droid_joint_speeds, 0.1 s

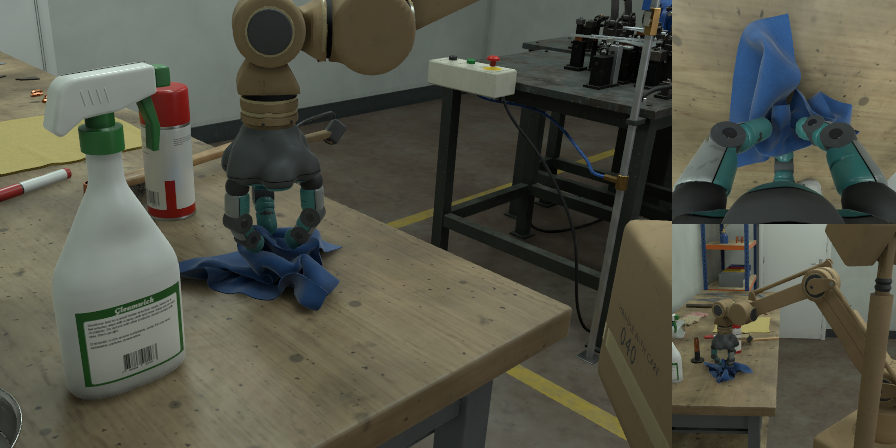R joints -14 41 115 0 90 -97, 656 152 959, 0 0 -100, -36 93 0, 30, tips 0 -26 120, 22 13 120, -22 12 120. Torso joints 48. Camera 529 867 1273, 7 -92 -39, -100 -9 2

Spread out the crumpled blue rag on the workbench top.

[0.00, 0.00, 0.00, 0.00, 0.00, 0.00, 0.73, 0.000, 0.000, 0.000, -0.003, -0.010, -0.004, 0.000, 0.000, 0.000, 0.000]
